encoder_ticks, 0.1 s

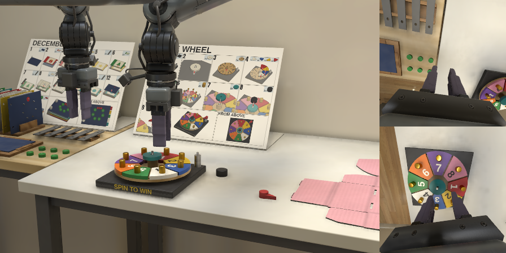R joints 79 9 -114 113 -70 -20 -92, 284 -18 98, 0 0 -100, 97 24 0, 42. L joints 90 51 -123 115 -60 -13 -31, 378 271 111, 0 0 -100, -2 -100 0, 29. Torso joints 597. Base. Camera -765 -542 421, 89 39 -24, 40 -92 -1
2945,2154,752,3329,1251,1822,1002,42,3072,2626,652,3353,1369,1899,1699,29,597,0,0,2048

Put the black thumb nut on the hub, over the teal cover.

2960,2256,736,3340,1285,1826,920,42,3072,2626,652,3353,1368,1899,1699,29,597,0,0,2048
